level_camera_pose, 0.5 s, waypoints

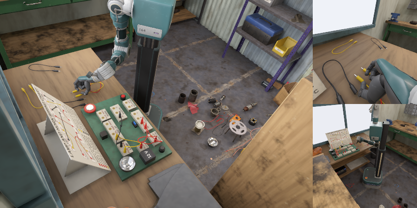R -301 990 922, -29 88 -39, -81 -1 58, 9, tips 18 30 107, 18 64 107, 6 44 74, -10 40 66, -22 39 60. Base. Camera 1791, 10 74 67, 99 -14 0
R425748480471588461419499558009t500500500i500500500m500500500r500500500l500500500 B500500500

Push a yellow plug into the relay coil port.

R425749480471588461419500559009r500500498
